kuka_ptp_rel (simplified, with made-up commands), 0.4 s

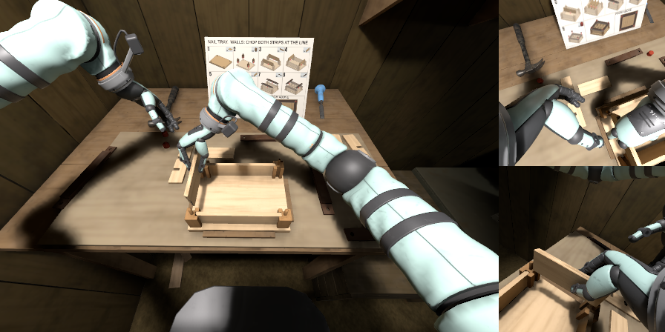R joints 80 12 -42 78 122 -100 20, 419 138 128, -34 1 -94, 1 100 1, 4, tips 12 30 104, 20 46 106, 4 46 105. L joints 86 74 -56 97 142 -103 100, 492 204 198, -49 -50 -71, -78 -11 61, 66, tips 13 0 105, 20 -79 106, 5 -79 105. Torso joints 224. Base. Head 1 42. Camera 154 3 463, 63 1 -77, 1 -100 0

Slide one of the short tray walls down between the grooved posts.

R: PTP_REL {A1 -0.59, A2 -0.43, A3 -0.45, A4 -0.16, A5 -0.77, A6 0.25, A7 -0.54}
R: GRIP(0.0)
R: SET_thumb({thumb_x -1.6, thumb_y 0.0, thumb_z 0.7})
R: SET_index({index_x -0.4, index_y -1.0, index_z -0.3})
L: PTP_REL {A1 -4.37, A2 0.49, A3 5.52, A4 0.72, A5 -4.62, A6 1.63, A7 -17.29}
L: GRIP(66.1)
